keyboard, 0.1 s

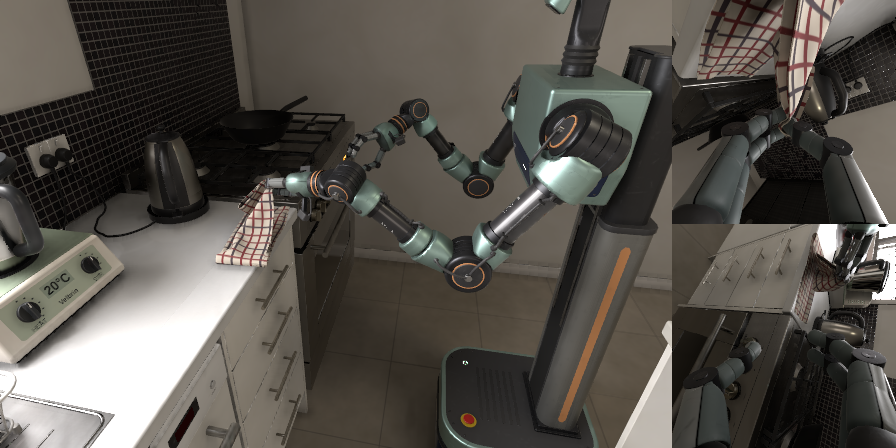R 57 431 1154, -75 51 -43, -44 -86 -25, 52, tips 0 -35 146, 12 34 147, -12 34 147. L -167 407 925, -76 28 58, -64 -47 -61, 0, tips 0 7 146, 12 -4 148, -12 -5 147. Camera 1432, -1 49 87, 100 2 0

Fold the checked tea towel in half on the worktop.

L> d1 f12 w15 k3 e3 l1
